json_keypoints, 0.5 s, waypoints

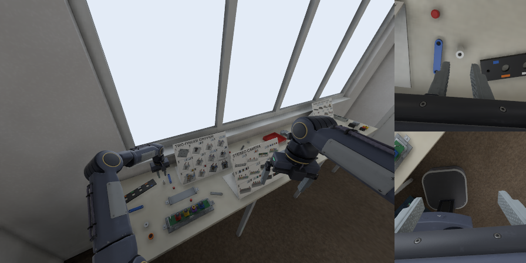R 400 -197 428, 0 0 -100, 0 -100 0, 110. L 566 389 97, 0 0 -100, -65 76 1, 30. Base. Camera 60 22 831, 81 20 -55, 24 -97 0
{"right": {"points": [400.2, -196.4, 548.4, 400.0, -131.6, 428.4, 400.0, -261.6, 428.5]}, "left": {"points": [566.5, 388.3, 217.1, 549.7, 407.6, 97.3, 582.2, 369.6, 97.0]}, "base": [0.0, 0.0, 0.000]}

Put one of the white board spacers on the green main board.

{"left": {"points": [564.5, 385.4, 148.4, 547.7, 404.7, 28.5, 580.2, 366.7, 28.2]}, "base": [0.0, 0.1, 0.000]}
